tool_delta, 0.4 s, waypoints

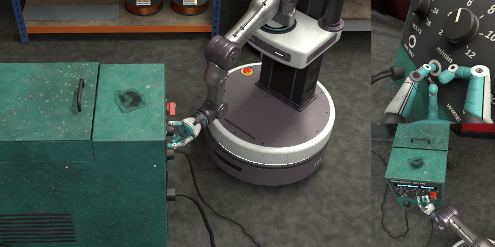R -34 1403 1229, -67 0 -75, -75 1 67, 9, tips 0 -1 123, 14 8 91, -14 8 91. Camera 1888, 1 73 69, 100 -1 0

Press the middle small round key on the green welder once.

R500495496501500500499t500501500i500500500m500500500
